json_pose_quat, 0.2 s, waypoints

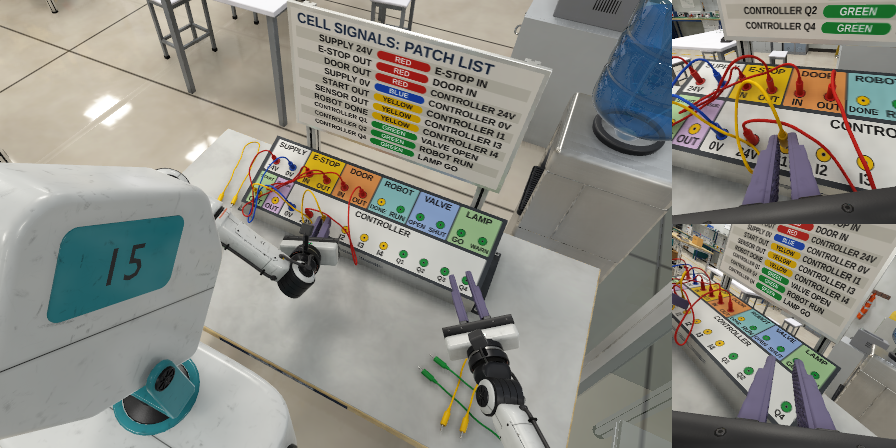R 571 -282 172, 85 49 -17, 52 -80 29, 23. L 625 81 94, 88 24 -40, 32 -94 13, 11. Base. Camera 15 -272 981, 55 29 -79, 47 -88 0
{"right": {"position": [0.571, -0.282, 0.172], "rotation": [0.075, -0.702, -0.305, -0.639], "gripper": 0.023}, "left": {"position": [0.625, 0.081, 0.094], "rotation": [0.036, -0.820, -0.170, -0.546], "gripper": 0.011}, "base": [0.000, 0.000, 0.000]}

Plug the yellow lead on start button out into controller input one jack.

{"left": {"position": [0.629, 0.081, 0.085], "gripper": 0.000}}
